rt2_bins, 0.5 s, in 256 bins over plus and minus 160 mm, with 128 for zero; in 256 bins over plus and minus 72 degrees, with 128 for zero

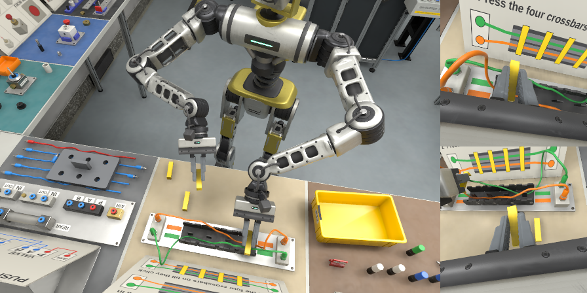R 532 -22 149, 67 36 -64, 47 -88 0, 15. L 632 187 95, 73 19 -65, 26 -97 0, 15. Base. Camera 879 194 877, -54 -23 -81, -42 91 2

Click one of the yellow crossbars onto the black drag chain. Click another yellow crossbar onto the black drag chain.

0 128 128 128 128 128 128 255 121 126 106 128 128 128 254 128 128 128
